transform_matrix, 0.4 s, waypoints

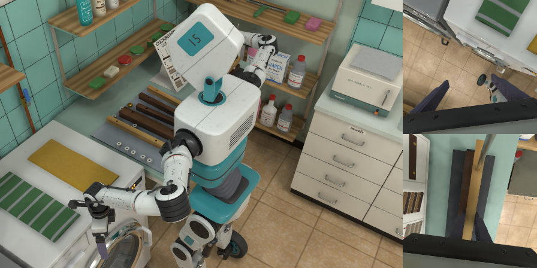R 391 -639 879, 0 -1 -100, -100 -7 0, 24. L 150 517 947, 0 0 -100, 64 -77 -1, 128. Base. Camera -519 990 2254, 38 -60 -71, -82 -57 5
right matrix: 0.067 -0.998 -0.004 0.391 -0.998 -0.067 -0.005 -0.639 0.005 0.005 -1.000 0.879; gripper: 0.024
left matrix: 0.765 0.644 -0.004 0.150 0.644 -0.765 0.003 0.517 -0.001 -0.005 -1.000 0.947; gripper: 0.128
base: 0.000 0.000 0.000

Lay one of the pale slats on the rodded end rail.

right matrix: 0.067 -0.998 -0.003 0.391 -0.998 -0.067 -0.005 -0.640 0.005 0.004 -1.000 0.878; gripper: 0.035
left matrix: 0.765 0.644 -0.005 0.149 0.644 -0.765 0.004 0.517 -0.001 -0.006 -1.000 0.947
